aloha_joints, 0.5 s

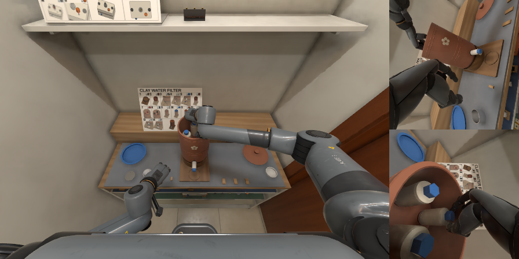R joints 56 38 -76 95 21 -48 24, 643 -3 336, 43 -25 -87, 55 83 3, 16, tips 16 24 124, 25 68 125, 6 45 63, -14 43 56. L joints -17 55 -52 130 -34 -52 41, 365 164 252, 34 30 -89, -81 58 -11, 20, tips 17 -21 124, 26 -72 125, 6 -44 74, -13 -40 66. Torso joints 926. Base. Head 0 50. Camera 128 0 877, 64 0 -77, 0 -100 0
[-0.288, 0.954, -0.913, 2.273, -0.597, -0.903, 0.712, 0.21, 0.017, -0.021, 0.124, 0.026, -0.072, 0.125, 0.006, -0.044, 0.074, -0.013, -0.040, 0.066, 0.983, 0.671, -1.331, 1.658, 0.364, -0.838, 0.426, 0.16, 0.016, 0.024, 0.124, 0.025, 0.068, 0.125, 0.006, 0.045, 0.063, -0.014, 0.043, 0.056, 0.926, 0.000, 0.000, 0.000, 0.000, 0.873]

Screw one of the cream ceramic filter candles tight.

[-0.289, 0.954, -0.913, 2.274, -0.598, -0.903, 0.712, 0.21, 0.017, -0.021, 0.124, 0.026, -0.072, 0.125, 0.006, -0.044, 0.074, -0.013, -0.041, 0.066, 1.011, 0.694, -1.333, 1.688, 0.414, -0.838, 0.378, 0.16, 0.016, 0.026, 0.124, 0.025, 0.068, 0.125, 0.006, 0.044, 0.069, -0.013, 0.042, 0.062, 0.926, 0.000, 0.000, 0.000, 0.003, 0.872]
